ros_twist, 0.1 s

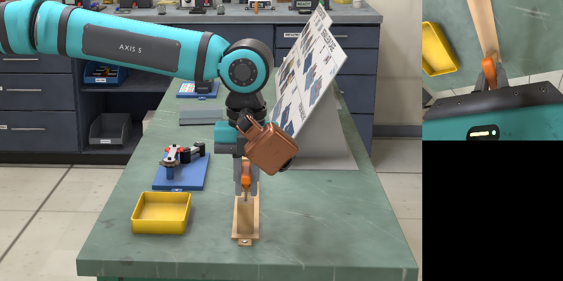R 775 -103 91, 0 0 -100, 100 -1 0, 16. Camera 786 -1182 556, -6 94 -33, 100 6 -1

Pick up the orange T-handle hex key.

twist: {linear: {x: -0.002, y: 0.000, z: 0.030}, angular: {x: 0.00, y: 0.00, z: 0.00}}
gripper: {position: 0.000}
